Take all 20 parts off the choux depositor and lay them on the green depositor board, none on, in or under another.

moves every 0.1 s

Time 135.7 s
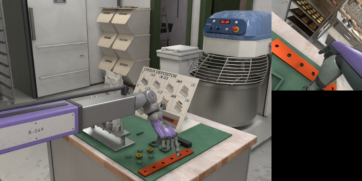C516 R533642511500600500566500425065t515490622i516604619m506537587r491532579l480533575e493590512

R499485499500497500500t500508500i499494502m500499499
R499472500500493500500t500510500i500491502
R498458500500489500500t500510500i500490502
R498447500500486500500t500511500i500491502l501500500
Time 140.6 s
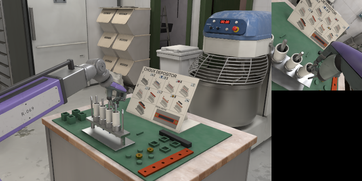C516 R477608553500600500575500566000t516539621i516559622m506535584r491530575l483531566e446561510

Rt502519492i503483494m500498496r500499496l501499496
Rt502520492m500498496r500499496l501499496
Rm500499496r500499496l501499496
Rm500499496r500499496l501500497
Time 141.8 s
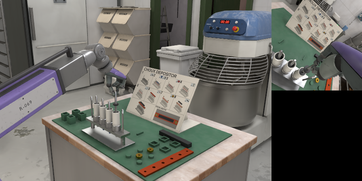C516 R477591553500600500575500566000t516541621i516560622m507532573r492529564l483531556e446549511

R505469501
R512481505
R521493509
R532502515
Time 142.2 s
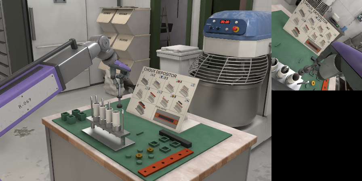C516 R483585556499600500575500566000t516541621i516560622m507533570r492529564l483531556e450542513

R542508520
R549510523
R552512524
R552514524
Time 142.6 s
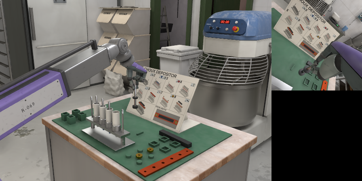C516 R500589564499600500575501566000t516541621i516560622m507533570r492529564l483531556e467544523

R551517524
R547523522
R542530520
R532538515
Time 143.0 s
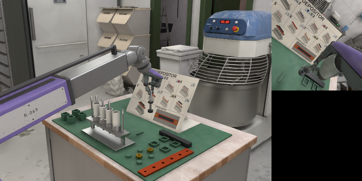C516 R520600574499600500575501566000t516541621i516560622m507533570r492529564l483531556e485551533

R521545508
R510549503
R503550500
R500545499
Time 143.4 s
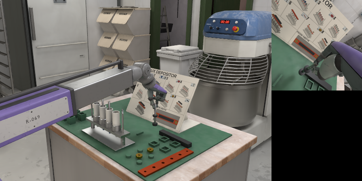C516 R525619576499600500575501566000t516541621i516560622m507533570r492529564l483531556e490568535

R499535499
R499524499
R499517499
R499511498
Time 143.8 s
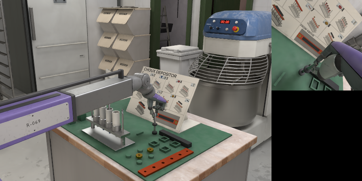C516 R524629576499600500575500566000t516541621i516560622m507533570r492529564l483531556e490578535

hold
hold
R500499499
hold
Rt501513495i502485496
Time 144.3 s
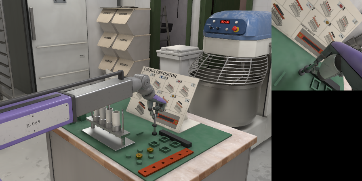C516 R524630576500600500575500566000t516541621i516560622m507533570r492529564l483531556e490580535

Rt500505498i501495499r500500499
Rt500499500i500501500r500500501l500501500
Rr499500500l499500500
Ri500501500r500500499l500499500
Rt501500499i500501500r500500499l501500500
Rt500498499i499503500l501500500
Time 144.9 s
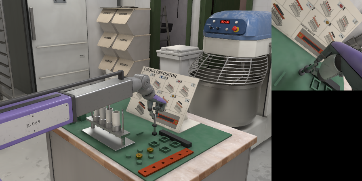C516 R524630576499600500575500566000t516538621i516562622m507533570r492529564l483531556e490580535

Rt500491500i499507501m500500504r500500503l500500502
Rt500489501i499507501m500501505l500500508
Rt500492500i500504500m500502511r499501509l500499508
Rt500497500i499500500m500501506l500501507
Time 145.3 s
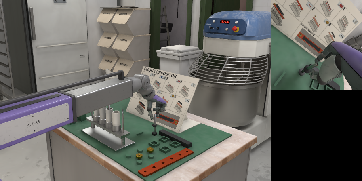C516 R524630576500600500575500566008t515528622i515568623m507534579r492529572l483530563e490580535

Ri500499500m500501503l500501504
Rm499501503r500501503
Rr500501503l500501502
R500498499m500501503l500501502
R500491499m500501503r500501502l500501505
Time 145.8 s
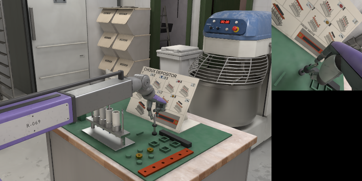C516 R524630576500600500575500566008t515528622i515567623m506535583r491530577l482532567e490580535

R499482498m500501503
R494471498m500501503l500500502
R487463498l500500501
R477460497l500500501
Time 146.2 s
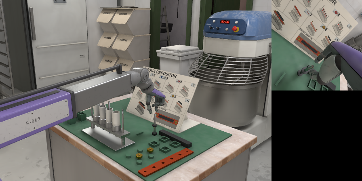C516 R522620576500600500575500566009t515528622i515567623m506536586r491531578l482532570e487571535

R468460496m500500501
R462462496
R458464495
R456467493
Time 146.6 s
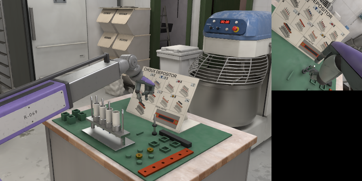C516 R508606575500600501575500566009t515528622i515567623m506536587r491531578l482532570e475559533

R453472490
R451480486
R450486483
R450493481
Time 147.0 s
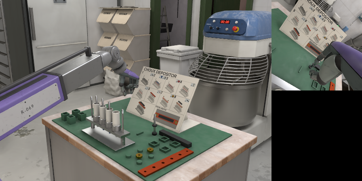C516 R491598571500600501575500566009t515528622i515567623m506536587r491531578l482532570e457552528

R452497481
R459500483
R467503485
R478508489
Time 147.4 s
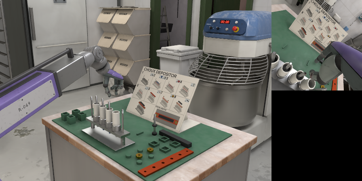C516 R472597565500600501575499566009t515528622i515567623m506536587r491531578l482532570e442552521

R487511492
R494509495
hold
hold
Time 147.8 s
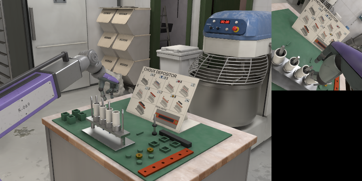C516 R469601563500600500575500566009t515528622i515567623m506536587r491531578l482532570e439555519

hold
R501504498
R501509498
R500512498
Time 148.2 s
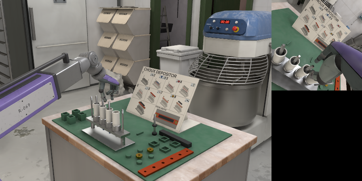C516 R469603563500600500575500566009t515528622i515567623m506536587r491531578l482532570e439557519

R500512498t499501500i500497499
R500511499t500504500i501494499
R501509499t500504500i501497499
R500505499t500504500i500501500
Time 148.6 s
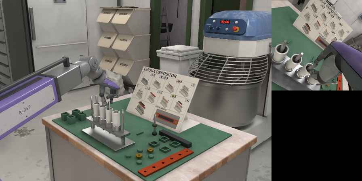C516 R469607563500600500575500566003t515532622i516563622m506536587r491531578l482532570e439561519

Rt500504500i499503501
Rt500504500i499503501
Rt500504500i500501500
Rt500504500i501497499
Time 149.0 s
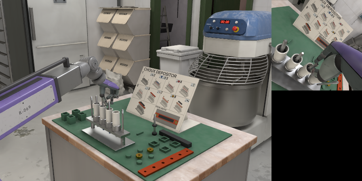C516 R469608563500600500575500566000t515536622i515566623m506536587r491531578l482532570e439561519

Rt500503500
Rt500503500i500501500
Rt500503500i499504501
Rt500503500
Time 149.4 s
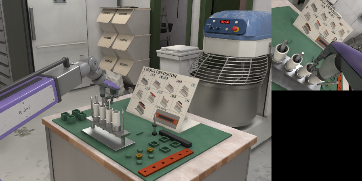C516 R469608563500600500575500566000t516539622i515567623m506536587r491531578l482532570e439561519

Rt500504500i499500500
Rt499504500i500496500
Rt499505500
hold
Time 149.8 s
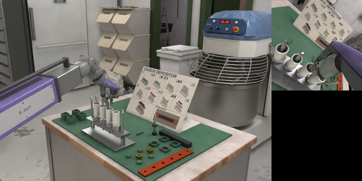C516 R469608563500600500575500566000t515540623i515564622m506537588r491531578l482532570e439561519

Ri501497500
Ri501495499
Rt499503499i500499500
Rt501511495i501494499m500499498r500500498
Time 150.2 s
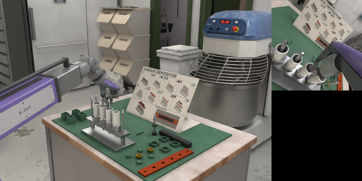C516 R469608563500600500575500566000t515539624i516562622m506537588r491531578l482532570e439561519

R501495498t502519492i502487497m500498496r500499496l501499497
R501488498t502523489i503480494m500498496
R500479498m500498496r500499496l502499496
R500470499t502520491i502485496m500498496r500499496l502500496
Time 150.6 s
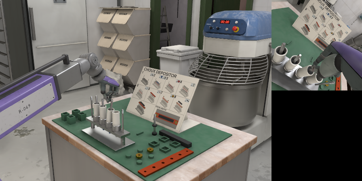C516 R469602563500600500575500566000t517545621i517555621m506537585r492530574l483531566e439558519

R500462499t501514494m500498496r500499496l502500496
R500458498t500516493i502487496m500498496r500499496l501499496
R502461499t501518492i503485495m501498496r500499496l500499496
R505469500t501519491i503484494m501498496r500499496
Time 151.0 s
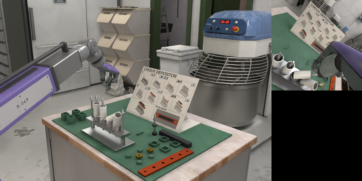C516 R469587563500600500575500566000t517545622i519554621m506537584r492529570l483530560e439546520

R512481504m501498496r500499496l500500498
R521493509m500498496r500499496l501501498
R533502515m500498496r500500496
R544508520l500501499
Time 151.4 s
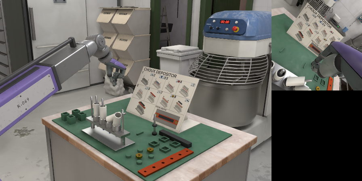C516 R479585567499600500575500566000t517545622i521554621m506537582r492528566l484531557e446542524

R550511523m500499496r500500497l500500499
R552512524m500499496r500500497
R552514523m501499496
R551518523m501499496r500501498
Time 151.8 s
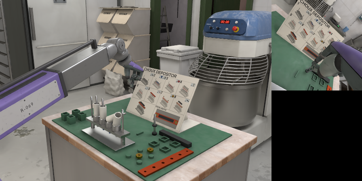C516 R499591577499600500575501566000t517545622i521554621m506537580r492528564l483531556e465545534

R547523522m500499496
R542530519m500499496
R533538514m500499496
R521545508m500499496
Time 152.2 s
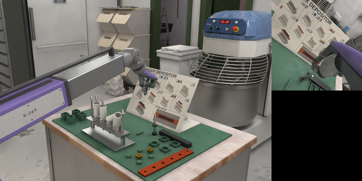C516 R515604584499600500575501566000t517545622i521554621m506536576r492529564l483531556e481555543

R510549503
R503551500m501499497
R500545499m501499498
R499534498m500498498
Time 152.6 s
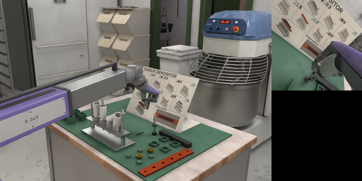C516 R516623585499600500575500566000t516545622i521554621m507535574r492529564l483531556e483572544

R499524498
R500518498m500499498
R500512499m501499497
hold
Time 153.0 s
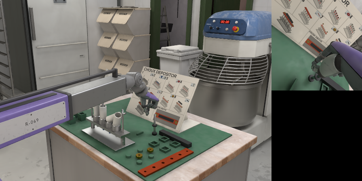C516 R516630585499600500575500566000t516545622i521554621m507534572r492529564l483531556e483579543

Rm500499498
Rm500499498
hold
R500497498t501518491l500500501
R500490498t500510494i498490496m500499501r499500502l500500502
R499481498t499494499i496502500m500501506r499501506l500500508
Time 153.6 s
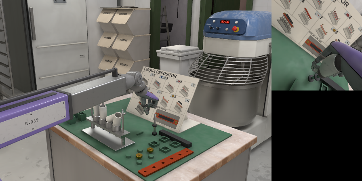C516 R516628585500600500575500566000t516544621i519554621m507533573r492529566l483531557e483579543

R497469494t499483500i496512502m500501509r499502512l499501509
R494460488t499484501i498514502l499502511
R489457478i497511502m500502508r500502507
R483458470i498504500m500502507r500501503l500501505
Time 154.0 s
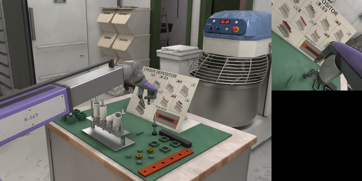C516 R513613580500600501575500566008t515528622i515568623m507535584r491531577l482532569e480567539

R478462463i499501500l500500502
R474466460t500499500
R471473457
R468480456
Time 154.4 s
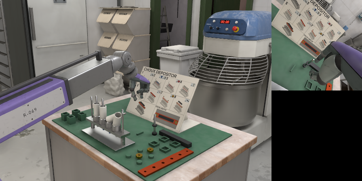C516 R502601564500600501575499566010t515527622i515568623m507536587r491532578l481532570e470556525

R466489456499500500500
R467494459
R474498468
R481499477
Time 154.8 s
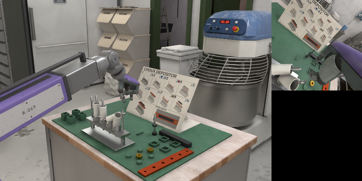C516 R491599551501600500575499566010t515527622i515568623m507536587r491532578l481532570e458554510

R490500488
hold
hold
hold
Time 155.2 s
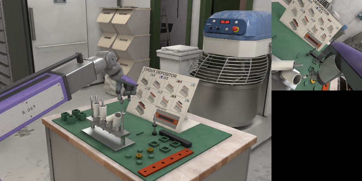C516 R489599549500600500575500566010t515527622i515568623m507536587r491532578l481532570e455554508

R500499498
R501500500499500503500t500502500i500498500
R502502503497499507500t500504499i500497500m500500499l501500500
R505505507495499512500t501510497i501491498m500499497r500499497l501500498
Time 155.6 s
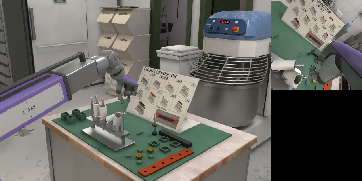C516 R489600550494600497574506567006t515530621i515566623m507536587r491532578l482532570e458554509

R506506509493499515500t500501500i500499500m499500500r500499500l501500501
R507507511492499517500t500504499i500495499m500500499r500500499l501500500
R507507511492498518500t501509497i502490498m500499496r500499496l501500498
R507508511492498518500t500497501i500504500m500500501r500501500l500501501
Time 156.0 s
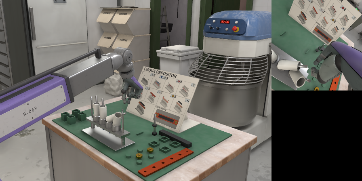C516 R491603554471595487569530566000t516538619i517557621m506535583r492531576l482532568e471552519

R506508510492498517500i499507501r500500501
R504511508493499515500m500501503
R501516505494499512500
R497518501496499508500
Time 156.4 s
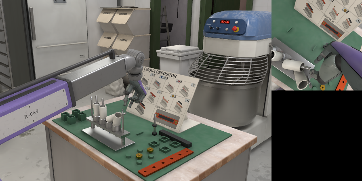C516 R491609557454586478560548564006t515530622i515566623m506536587r492531578l482533570e483555528

R494518498
R495513496500500501500
hold
hold
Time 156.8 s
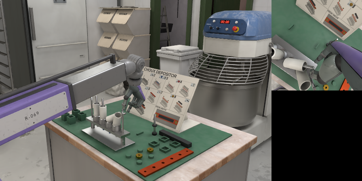C516 R490613557452585477559550563006t515530622i515566623m506536587r492531578l482533570e483560528

hold
R498502498
R496506497
R495508496
R495508496
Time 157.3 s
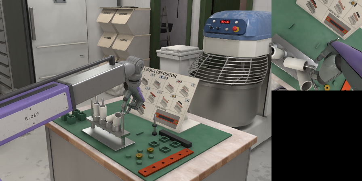C516 R489615556453585477559550563006t515530622i515566623m506536587r492531578l482533570e482562528

R496507497
R496507497
hold
hold
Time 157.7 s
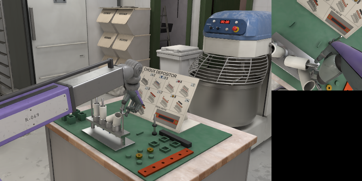C516 R487618555453585477559550563006t515530622i515566623m506536587r492531578l482533570e481565527

hold
Rt500504500
Rt500505500i500499500
Rt500505500
Rt500504500
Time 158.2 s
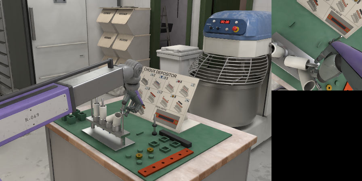C516 R487618555453585477559550563001t515535622i515565623m506536587r492531578l482533570e481565527

Rt499503500i500498500
Rt499503500
Rt500503500i501498500
Rt500504500i500496499
